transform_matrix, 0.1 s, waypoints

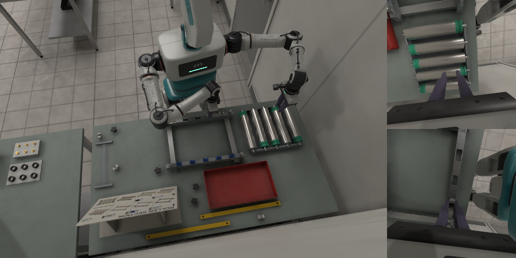R 290 27 935, 0 0 -100, -99 17 0, 15. L 420 391 1019, 0 0 -100, -99 15 0, 30. Base. Camera 900 -272 2127, -41 13 -90, 32 95 -1
right matrix: -0.167 -0.986 -0.002 0.290 -0.986 0.167 -0.003 0.027 0.003 0.002 -1.000 0.935; gripper: 0.015
left matrix: -0.155 -0.988 -0.004 0.420 -0.988 0.155 0.001 0.391 -0.001 0.005 -1.000 1.019; gripper: 0.030
base: 0.000 0.000 0.000

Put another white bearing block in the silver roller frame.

right matrix: -0.168 -0.986 -0.001 0.290 -0.986 0.168 -0.003 0.028 0.003 0.001 -1.000 0.924; gripper: 0.000
left matrix: -0.155 -0.988 -0.004 0.421 -0.988 0.155 0.001 0.390 -0.001 0.005 -1.000 1.019
